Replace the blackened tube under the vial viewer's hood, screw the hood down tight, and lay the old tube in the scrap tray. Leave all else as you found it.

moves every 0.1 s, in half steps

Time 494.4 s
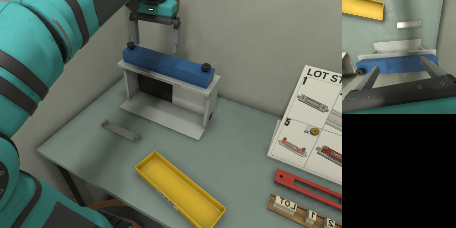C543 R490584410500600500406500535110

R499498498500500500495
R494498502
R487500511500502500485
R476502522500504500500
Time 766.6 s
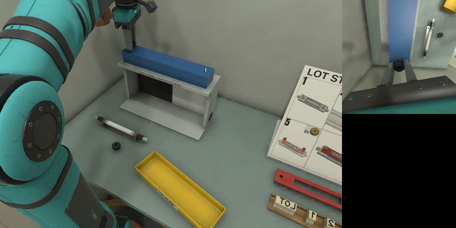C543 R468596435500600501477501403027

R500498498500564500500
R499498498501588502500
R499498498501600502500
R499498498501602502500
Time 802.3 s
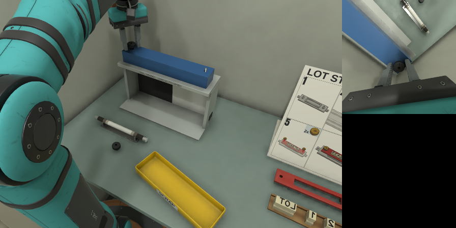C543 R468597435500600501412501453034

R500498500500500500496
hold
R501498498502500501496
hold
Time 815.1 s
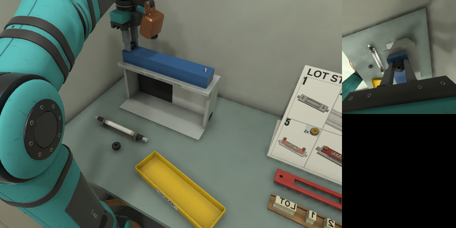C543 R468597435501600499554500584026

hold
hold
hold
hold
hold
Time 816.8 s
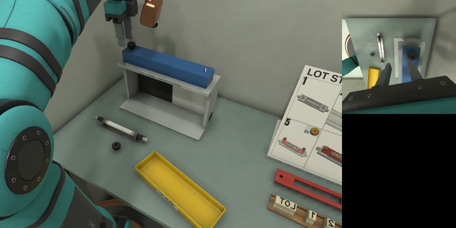C543 R465587423501600500524500597042

R487506439500456500500
R487506439500456500500
R485506440500456500500
R487506439500456500500
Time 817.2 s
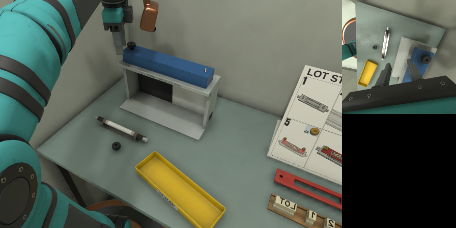C543 R463588414501600500499500600042

R487506438500456500500
R487506439500456500500
R487506438500456500500
R486506439500456500500
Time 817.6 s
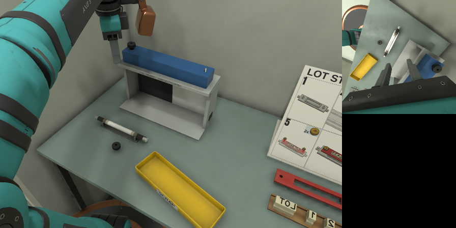C543 R461589404501600500473500596042

R486506439500456500500
R486506439500456500500
R487506439500456500500
R486504439500456500500
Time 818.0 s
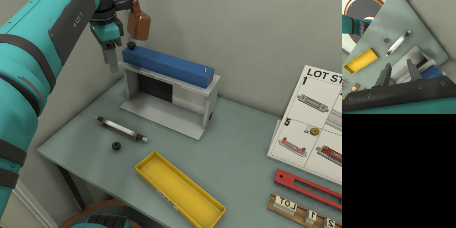C543 R459591394501600501450500586042

R488506439500456500500
R487506442500456500500
R491514451500458500500
R492522462499458502500
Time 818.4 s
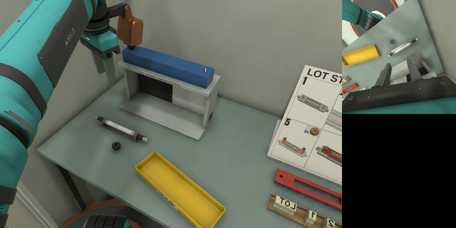C543 R457593385501600501430500571042

R495530476499456501500
R496536484500456500500
R499538490500456500500
R500538490500456500500
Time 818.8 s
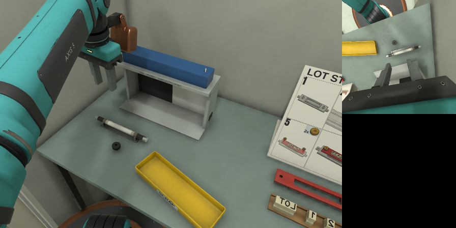C543 R457599382501600501414500551042

R500538488501456502500
R500538488501456502500
R499538489500456500500
R498538490500456500500
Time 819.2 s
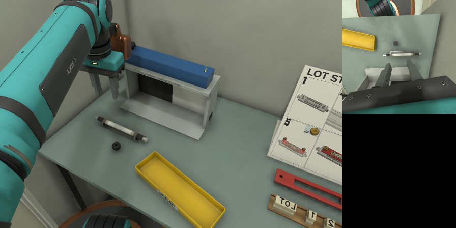C543 R457605380500600501404500528042

R499538490500456500500
R499538490500458500500
R500540490500458500500
R501540490500456500500
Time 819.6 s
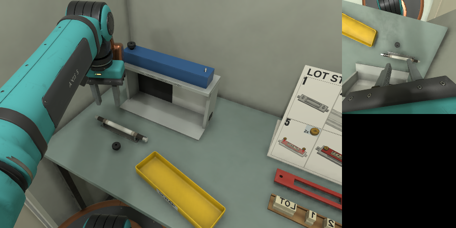C543 R457612379500600501400500503042

R501540490500456500500
R500538490502456500500
R499538490500456500500
R499538490500456500500
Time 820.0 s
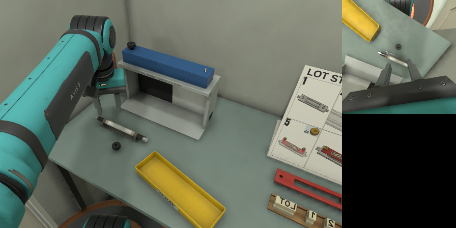C543 R457618377499600501403500477042

R500538490500456500500
R501538490500456500500
R501538490500456500500
R502540490500456500500
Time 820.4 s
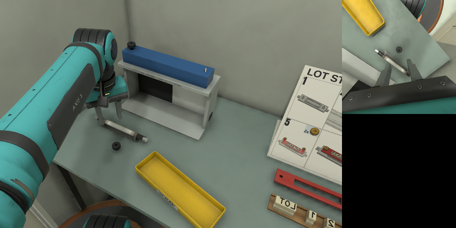C543 R457625375499600501412500453042

R501540489500456500500
R499540490500458500500
R498540492500458500500
R499544492500458500500
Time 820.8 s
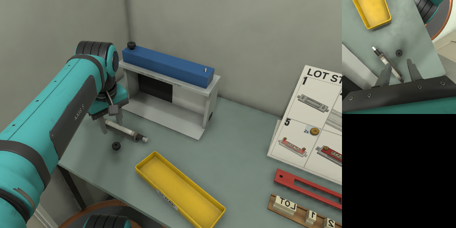C543 R457632374499600500426500433042

R500554494500462500500
R500562497500470500500
R499564499500478500500
R499560498500484500500
